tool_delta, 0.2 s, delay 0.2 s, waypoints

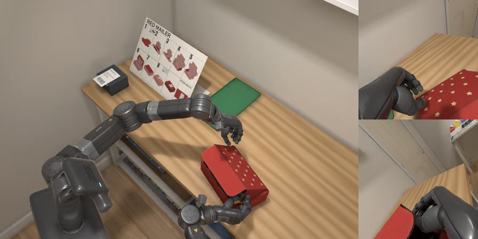R 228 1118 535, 63 18 75, 76 -1 -64, 0, tips 15 37 124, 21 52 125, 4 52 124, -12 50 122, -27 50 109. L 196 1058 741, 13 96 -24, -92 3 -38, 14, tips 15 -32 124, 21 -61 126, 4 -61 126, -13 -62 122, -27 -64 109. Base. Camera 2045, -1 78 63, 100 1 0

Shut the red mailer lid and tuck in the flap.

R499500500500499500501t500510497i500494498m500498499r500498500l500501500 L548483552493485519501t499501501i500500500m500501500r500501500l500500500 B500499500
